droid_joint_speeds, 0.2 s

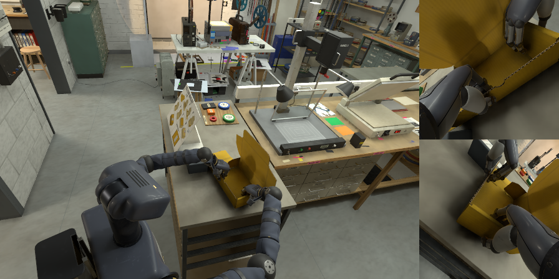R joints 74 7 -68 52 93 -65 -46, 637 63 883, 1 7 -100, 14 99 7, 31, tips 15 32 124, 21 79 125, 4 79 126, -13 77 121, -27 72 109. L joints 51 46 -41 104 49 -79 28, 594 234 908, 1 -1 -100, -98 21 -1, 0, tips 15 -35 123, 21 -47 124, 3 -46 124, -12 -46 122, -28 -49 109. Torso joints 632. Base. Camera 12 -384 1860, 47 62 -63, 83 -56 8

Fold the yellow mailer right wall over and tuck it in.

[0.00, 0.00, 0.00, 0.00, 0.00, 0.00, 0.00, 0.71, 0.001, 0.013, 0.000, 0.000, 0.000, 0.000, 0.000, 0.000, 0.000, 0.000, 0.000, 0.000, 0.000, 0.000, 0.000, 0.00, 0.00, 0.00, 0.00, 0.00, 0.00, 0.00, 1.00, 0.000, 0.000, 0.000, 0.000, 0.000, 0.000, 0.000, 0.000, 0.000, 0.000, 0.000, 0.000, 0.000, 0.000, 0.000, 0.000, 0.000, 0.000, 0.00]
